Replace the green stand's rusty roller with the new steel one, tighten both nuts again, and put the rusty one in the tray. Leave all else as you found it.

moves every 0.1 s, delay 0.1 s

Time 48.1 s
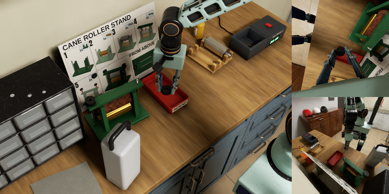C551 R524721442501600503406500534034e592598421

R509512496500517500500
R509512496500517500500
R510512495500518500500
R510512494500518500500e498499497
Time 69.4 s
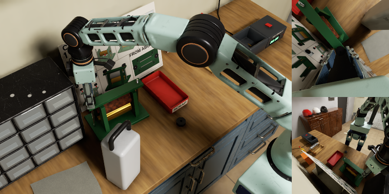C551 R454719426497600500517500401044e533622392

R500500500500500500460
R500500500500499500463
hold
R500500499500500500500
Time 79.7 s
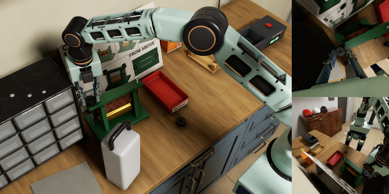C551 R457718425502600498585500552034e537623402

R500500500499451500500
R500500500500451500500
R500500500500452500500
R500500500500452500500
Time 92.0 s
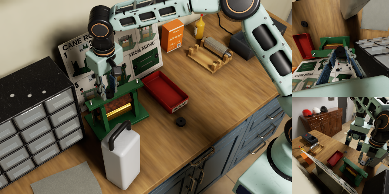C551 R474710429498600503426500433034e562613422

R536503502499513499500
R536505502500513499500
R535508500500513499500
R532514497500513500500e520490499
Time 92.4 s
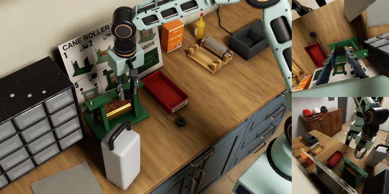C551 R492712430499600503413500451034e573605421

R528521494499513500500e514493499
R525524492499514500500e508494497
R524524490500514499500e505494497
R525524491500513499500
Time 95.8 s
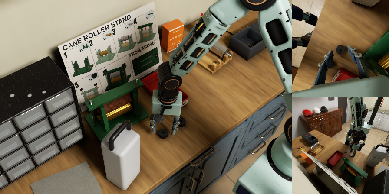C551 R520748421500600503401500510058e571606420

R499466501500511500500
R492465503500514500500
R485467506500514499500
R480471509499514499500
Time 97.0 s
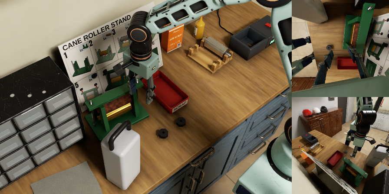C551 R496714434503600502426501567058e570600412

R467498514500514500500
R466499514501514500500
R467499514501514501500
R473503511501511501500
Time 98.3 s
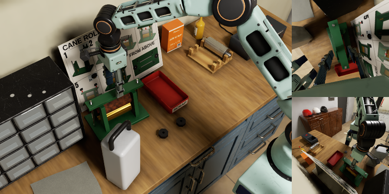C551 R478718441503600501446501584058e554614415

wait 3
R500503500
R499506500
R499509500
R499511499
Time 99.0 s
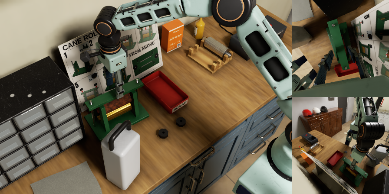C551 R477720441503600501446501584058e553615416

R500512499
R500512500
R500510500
R500507500
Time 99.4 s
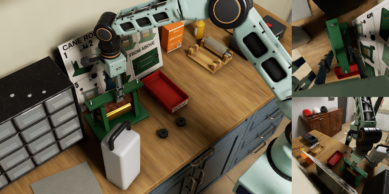C551 R477725441503600501446501584058e552617416

R500503500
hold
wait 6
R500500501500500500460
R500500501500500500460e502502503
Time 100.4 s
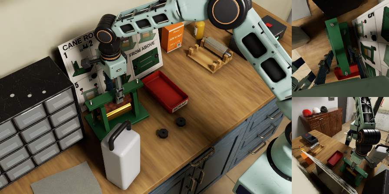C551 R477726441503600501446501584058e552618416

R500500500500500500460
R500500500500500500460
R499500499500500500464
hold
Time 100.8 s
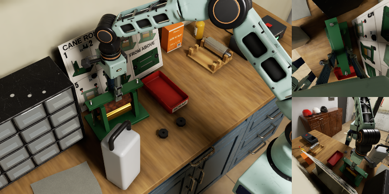C551 R477726441503600501446501584035e552618417

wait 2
R500498500
R500496500
R500493500
R500489500
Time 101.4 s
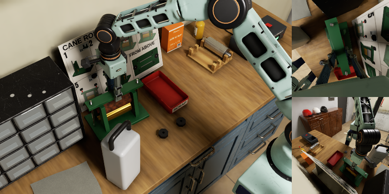C551 R477725441503600501446501584035e552618417

R501486500
R501483500
R500482500
R500484499
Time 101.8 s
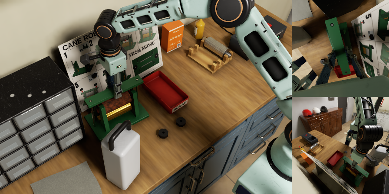C551 R478720441503600501446501584035e554615416

R500484499
R500484500
R500484500
R500485499
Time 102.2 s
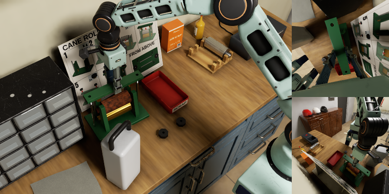C551 R477714441503600501446501584035e555613415

R501486499
R500488500
R500491501
R500494500
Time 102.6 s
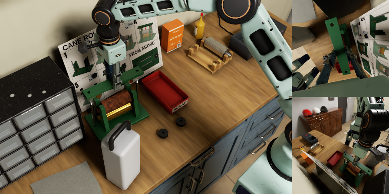C551 R477709441503600501446501584035e556612414

hold
R500497499
hold
hold
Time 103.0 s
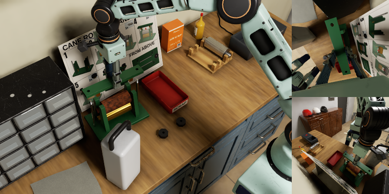C551 R477708441503600501446501584035e556611414

R501498500
hold
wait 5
R506498500
R512499501
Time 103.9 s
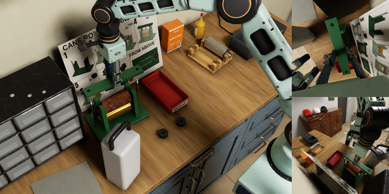C551 R478708441503600501446501584035e556611414

R519498502
R524497502
R531497502
R537496503
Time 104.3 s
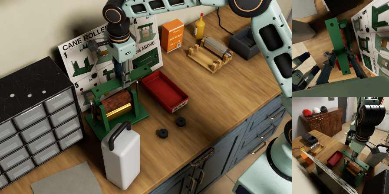C551 R490708442503600502446500584035e564604413

R540496504
R539497504
R539499505
R539500506
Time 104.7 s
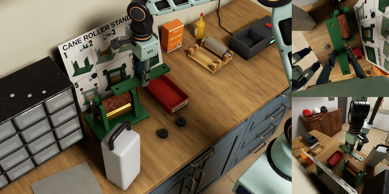C551 R507708444503600502446500584035e576596411

R538502507
R537505508
R536509509
R535511509e518496502
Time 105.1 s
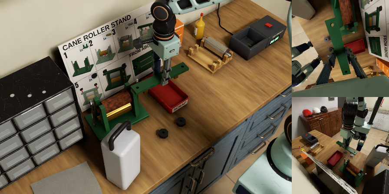C551 R523712447503600501446500584035e585592409

R536511509
R537511510
R536510511
R535510511
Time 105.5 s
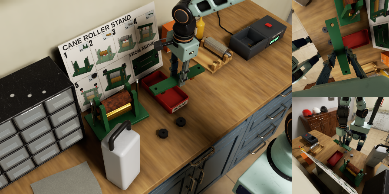C551 R539717452503600501446500584035e592591410

R535511510
R536512508
R536512508
R536511509
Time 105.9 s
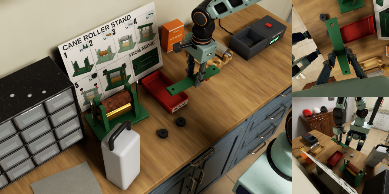C551 R552722455503600501446500584035e598590411

R535511509
R535511509
R534511510
R535513510
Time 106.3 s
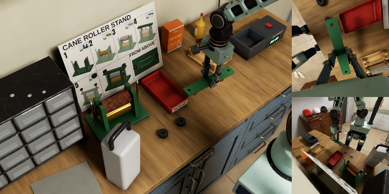C551 R568728459503600501446501584035e605591413

R532516510
R527521508
R518528504
R510533501
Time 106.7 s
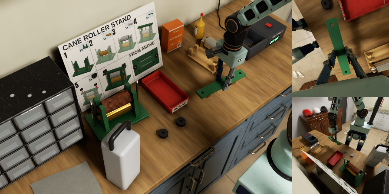C551 R579738463503600501446501584035e609596419

R503530500
R500525500
R499518500
R499513500
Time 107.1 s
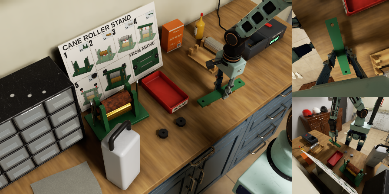C551 R580750463503600501446501584035e606603427

R499507500
R499504500
R500502500
R500501500
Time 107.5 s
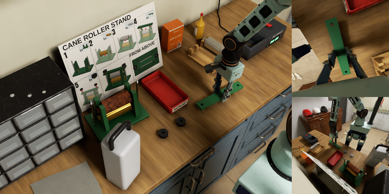C551 R580754463503600501446501584035e604605429

R500500500
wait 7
R500500500
R500501500
hold
hold
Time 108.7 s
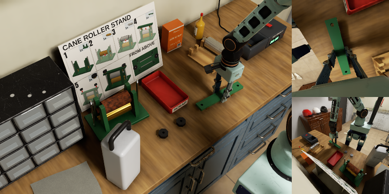C551 R580754463503600501446501584035e604605429

R500503500500500501533
hold
hold
hold
hold
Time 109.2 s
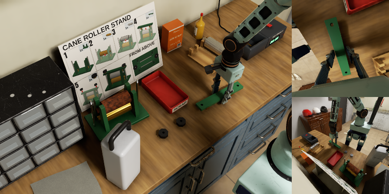C551 R580754463502600502446500584066e604605429

hold
hold
hold
R501494500
R501487500
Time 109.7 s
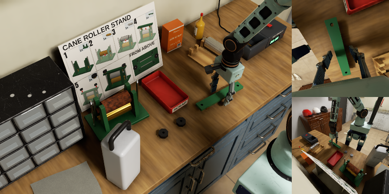C551 R580754463502600501446500584068e605605429

R500479501
R499474500
R498467499
R495463497
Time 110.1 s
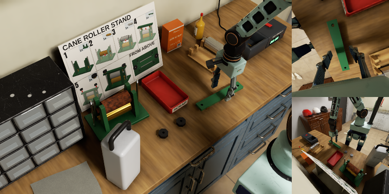C551 R580744463502600502446500584068e608598422

R484467495
R473475494
R465482493
R463485492
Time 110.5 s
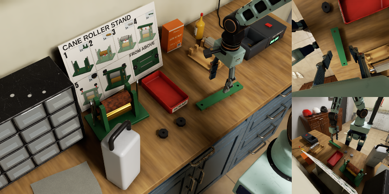C551 R571731461503600502446500584068e605592415

R462486492
R462485492
R462485492
R462486492
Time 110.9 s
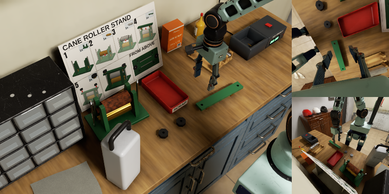C551 R555725457503600502446500584068e598591412

R461487493
R461487493500500500500
R462487492
R461487492
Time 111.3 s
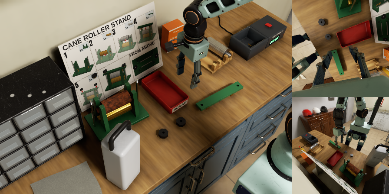C551 R536718454503600502446500584068e590592412

R461487492
R461487492
R461488492e484508504
R460490492
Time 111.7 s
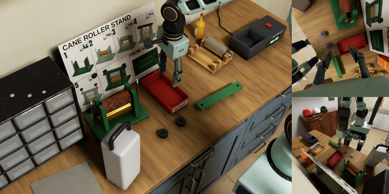C551 R519712450503600502446500584068e583595413

R460493492
R459497491
R460501491
R461503491
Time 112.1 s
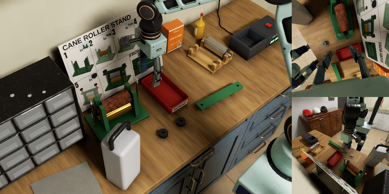C551 R502711447503600501446501584068e572601415

R460503490
R459503489
R460505489
R464508490
